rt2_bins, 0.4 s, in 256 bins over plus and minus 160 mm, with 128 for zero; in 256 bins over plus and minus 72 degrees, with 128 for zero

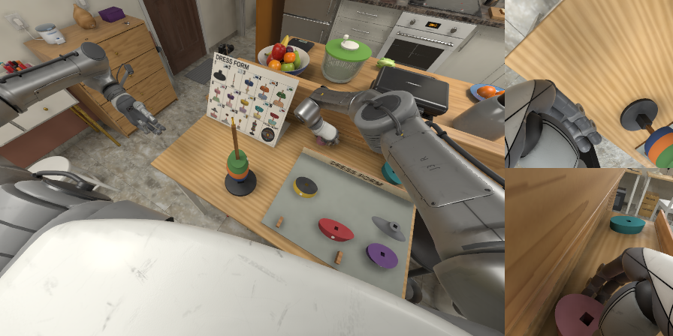R 756 -143 21, 40 -11 -91, -26 -97 0, 54, tips 12 13 135, 26 85 136, 6 82 136, -11 43 71. L 427 469 226, -31 -95 -7, -2 -7 100, 27, tips 14 -23 134, 25 -66 137, 7 -67 137, -11 -43 72. Base. Camera 121 25 654, 49 16 -86, 31 -95 0

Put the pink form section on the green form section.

0 116 123 154 128 128 128 157 128 128 128 128 128 128 128 128 128 128 128 128 128 128 128 128 128 128 188 128 128 128 128 128 128 128 128 128 128 128 128 128 128 128
